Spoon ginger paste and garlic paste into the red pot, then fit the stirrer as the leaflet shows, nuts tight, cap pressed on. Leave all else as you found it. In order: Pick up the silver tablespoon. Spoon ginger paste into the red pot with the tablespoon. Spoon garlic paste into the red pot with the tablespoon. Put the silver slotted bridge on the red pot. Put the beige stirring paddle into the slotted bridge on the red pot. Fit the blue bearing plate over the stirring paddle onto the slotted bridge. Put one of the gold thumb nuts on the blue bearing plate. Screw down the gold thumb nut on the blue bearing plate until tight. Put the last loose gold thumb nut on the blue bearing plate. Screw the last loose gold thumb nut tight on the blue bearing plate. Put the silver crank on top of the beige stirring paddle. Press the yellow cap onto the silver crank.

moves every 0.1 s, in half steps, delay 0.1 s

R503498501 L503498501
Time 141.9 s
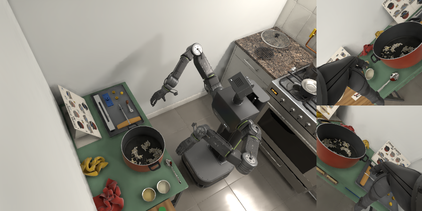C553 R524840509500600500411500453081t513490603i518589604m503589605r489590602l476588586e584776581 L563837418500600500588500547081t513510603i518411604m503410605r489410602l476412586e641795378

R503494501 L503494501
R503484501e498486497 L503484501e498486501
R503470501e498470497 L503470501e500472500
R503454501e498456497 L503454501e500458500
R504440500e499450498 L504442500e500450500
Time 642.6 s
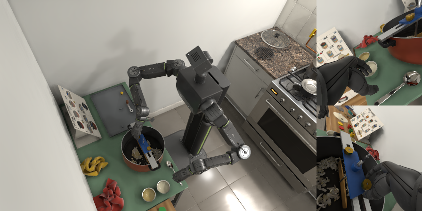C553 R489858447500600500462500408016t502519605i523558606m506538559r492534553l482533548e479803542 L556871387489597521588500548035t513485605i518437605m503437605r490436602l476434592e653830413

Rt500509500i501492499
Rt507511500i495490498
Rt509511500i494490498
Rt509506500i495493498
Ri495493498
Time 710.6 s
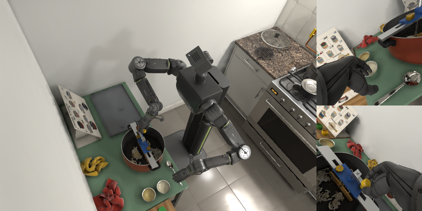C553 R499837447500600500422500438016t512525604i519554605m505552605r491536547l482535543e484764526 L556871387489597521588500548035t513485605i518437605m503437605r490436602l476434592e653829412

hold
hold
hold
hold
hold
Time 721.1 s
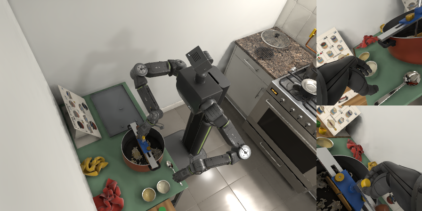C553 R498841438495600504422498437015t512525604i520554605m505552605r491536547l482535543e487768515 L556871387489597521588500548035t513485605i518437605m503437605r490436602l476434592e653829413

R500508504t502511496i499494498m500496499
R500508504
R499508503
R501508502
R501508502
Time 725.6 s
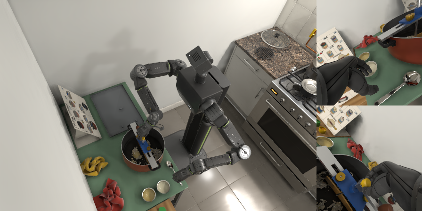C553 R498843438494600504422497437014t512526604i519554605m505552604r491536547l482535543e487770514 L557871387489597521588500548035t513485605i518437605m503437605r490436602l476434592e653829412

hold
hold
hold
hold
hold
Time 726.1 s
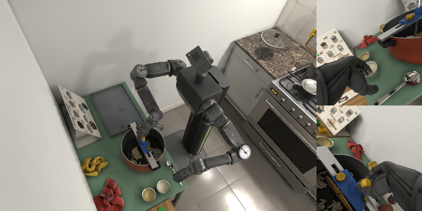C553 R498843438494600504422498437014t512526604i519554605m505552604r491536547l482535543e487770514 L557871387489597521588500548035t513485605i518437605m503437605r490436602l476434592e653829412

hold
hold
hold
hold
hold
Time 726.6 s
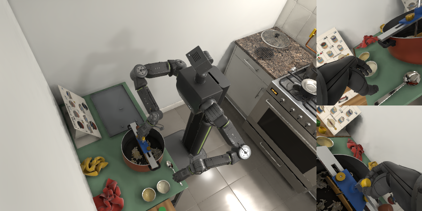C553 R498843438494600504422498437014t512526604i519554605m505551604r491536547l482535543e487770514 L557871387489597521588500548035t513485605i518437605m503437605r490436602l476434592e653829412

hold
R502500503
R502498503
R502496503
R502494503
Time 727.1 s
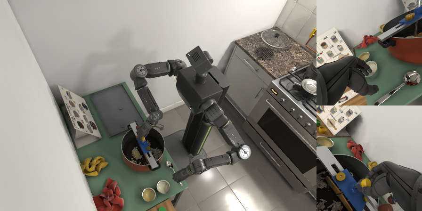C553 R498843438494600504422498437014t512526604i519554605m505552605r491536547l482535543e487770514 L556871387489597521588500548035t513485605i518437605m503437605r490436602l476434592e653829412

hold
R502492503
hold
hold
hold
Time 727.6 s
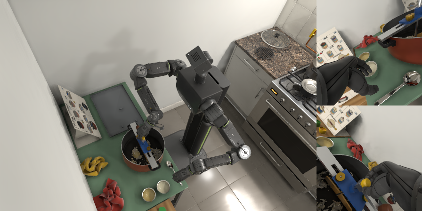C553 R498843438494600504422498437015t512526604i519554605m505552605r491536547l482535543e487770514 L556871387489597521588500548035t513485605i518437605m503437605r490436602l476434592e653829413

hold
hold
hold
hold
hold
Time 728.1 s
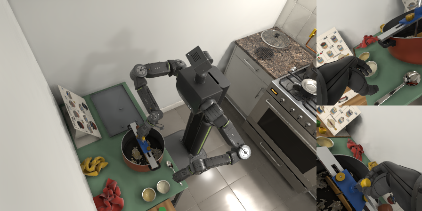C553 R498843438494600504422498437015t512526604i519554605m505552605r491536547l482535543e487770514 L556871387489597521588500548035t513485605i518437605m503437605r490436602l476434592e653829413

hold
hold
hold
Rt503515496i499490497m500494498
hold
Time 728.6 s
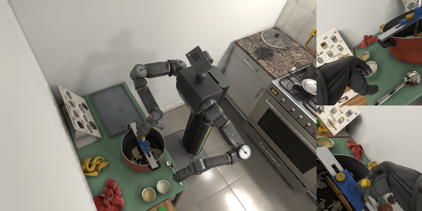C553 R498843438494600504422498437015t512526604i519554605m505552605r491536547l482535543e487770514 L556871387489597521588500548035t513485605i518437605m503437605r490436602l476434592e653829413

hold
hold
R499500503
R499502503
R499504503
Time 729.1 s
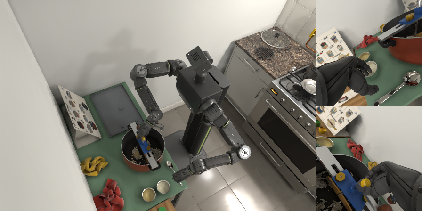C553 R498843438494600504422498437015t513526604i520554605m505552605r491536547l482535543e487770514 L556871387489597521588500548035t513485605i518437605m503437605r490436602l476434592e653829413

R502504503
R502502503
hold
hold
hold
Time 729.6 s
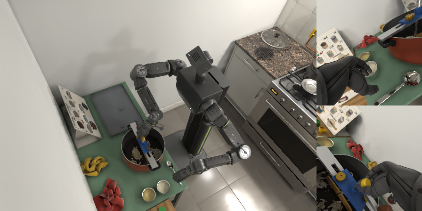C553 R498843438494600504422498437014t513526604i520554605m505551605r491536547l482535543e487770514 L557871387489597521588500548035t513485605i518437605m503437605r490436602l476434592e653829413

hold
hold
Rt501510497i499494498m500497499
Rt500502500i500499500m500499500
Rt500499500i500501500m500501500
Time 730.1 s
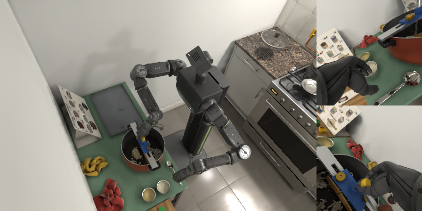C553 R498843438494600504422498437015t513525604i520554605m505552605r491536547l482535543e487770514 L556871387489597521588500548035t513485605i518437605m503437605r490436602l476434592e653829413

Rt500499500i500501500m500502500
Rt500498500i500502500m500502500
Rt500498500i500503500m500503500
Rt500493500i500507500m500508500r500500501l500500501
Rt500489500i500511500m500513500r501497503l500499503
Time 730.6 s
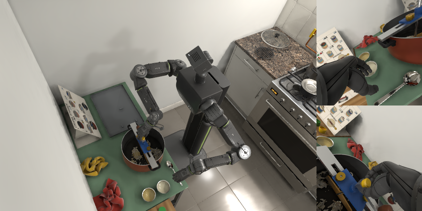C553 R498844438494600504422498437021t513522605i520558605m505555605r491536547l482535543e487770514 L556871387489597521588500548035t513485605i518437605m503437605r490436602l476434592e653829412

Rt500487500i500512500m500514500r500498505
Rt500491500i500507500r500499503l501499505
Rr500500502
Rr500500502l500499503
Rl500500501
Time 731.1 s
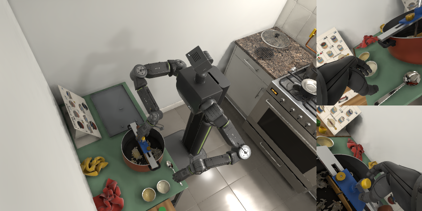C553 R498844438494600504422498437048t513509605i520569606m505570605r492534552l482533549e487770514 L556871387489597521588500548035t513485605i518437605m503437605r490436602l476434592e653829413

Rr500500502l500500501
Rr500500502
hold
R500492504r500500502
R500472504r500500501
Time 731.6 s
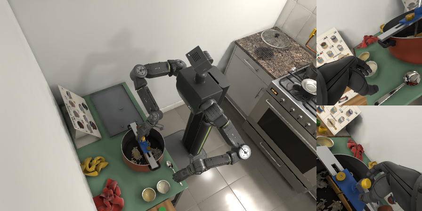C553 R498844438494600504422498437048t513509605i520569606m505570605r492534555l482533550e487770514 L556871387489597521588500548035t513485605i518437605m503437605r490436602l476434592e653829413

R502450508
R502436515500502500500e503456521
R501434530499504498500e507438528
R500444553499506498500e506432543
R499454579498508497500e507426561
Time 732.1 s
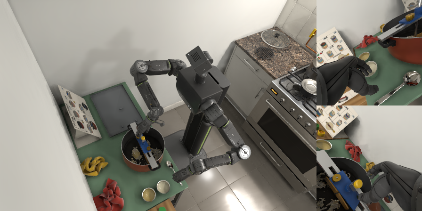C553 R498833441494600503421498438048t513509605i520569606m505570605r492534555l482533550e487764518 L556871387489597521588500548035t513485605i518437605m503437605r490436602l476434592e653829413

R500466608498512497500e503434581
R502472628499514494500e501440598
R504474640499516494500e507440609
R505474642499516494500e508450618
R504478631499514494500e508468618
